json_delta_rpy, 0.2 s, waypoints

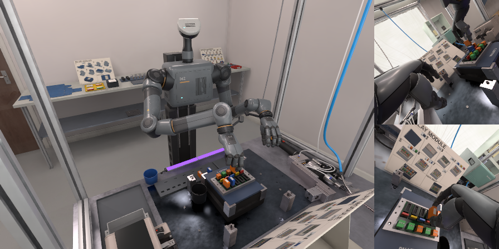R 638 -57 181, -1 -1 -100, 99 -14 -1, 11, tips 15 27 123, 25 66 124, 6 45 63, -13 42 57. L 549 205 163, 42 -20 -88, -81 35 -47, 55, tips 17 -11 124, 27 -82 125, 6 -83 125, -16 -84 121. Base. Camera 1126 -445 692, -82 33 -47, 38 92 -3

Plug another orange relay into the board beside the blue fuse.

{"right": {"position": {"x": 14.6, "y": 8.1, "z": -23.2}, "rotation": {"roll": 0.2, "pitch": -0.6, "yaw": 0.0}, "grip": 0.00, "thumb": {"thumb_x": 4.9, "thumb_y": 20.2, "thumb_z": -6.1}, "index": {"index_x": -2.0, "index_y": -18.6, "index_z": -6.8}, "middle": {"middle_x": 0.0, "middle_y": 0.1, "middle_z": 0.0}, "ring": {"ring_x": 0.2, "ring_y": -0.7, "ring_z": 0.7}}, "left": {"position": {"x": -0.3, "y": -0.1, "z": 0.0}, "rotation": {"roll": -0.1, "pitch": 0.0, "yaw": 0.0}, "grip": 0.58, "thumb": {"thumb_x": 0.1, "thumb_y": 0.3, "thumb_z": 0.0}, "index": {"index_x": -0.2, "index_y": -0.9, "index_z": 0.0}, "middle": {"middle_x": 0.0, "middle_y": 0.3, "middle_z": 0.0}, "ring": {"ring_x": -0.5, "ring_y": -0.4, "ring_z": 0.0}}}
